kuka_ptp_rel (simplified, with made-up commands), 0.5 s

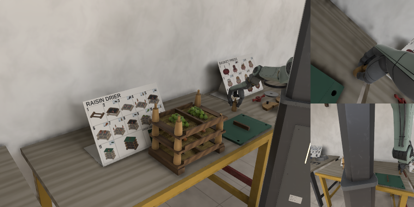R joints -33 11 64 28 -47 -49, 470 360 48, 0 0 -100, 37 93 0, 20, tips 19 36 148, 31 75 150, 8 76 149, -13 48 75. Torso joints 840. Base. Camera -1239 168 782, 84 36 -41, 40 -92 1

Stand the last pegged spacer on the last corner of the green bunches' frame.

PTP_REL {A1 -2.80, A2 -7.87, A3 18.45, A4 -0.79, A5 -11.95, A6 -0.44}
GRIP(5.3)
SET_thumb({thumb_x 0.7, thumb_y 4.0, thumb_z -1.2})
SET_index({index_x -0.6, index_y -1.6, index_z -0.5})
SET_middle({middle_x 0.1, middle_y -1.2, middle_z -0.7})
SET_ring({ring_x 0.0, ring_y 1.9, ring_z -5.7})
